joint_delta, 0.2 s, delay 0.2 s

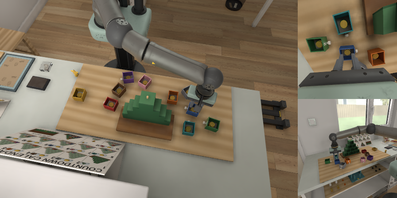R joints -23 78 72 60 -70 81 89, 470 523 69, 0 0 -100, -17 -99 0, 25. Torso joints 476. Base. Camera 855 366 819, -45 -7 -89, -18 98 2

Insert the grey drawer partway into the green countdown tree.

R504483492534496490552538 B500500500
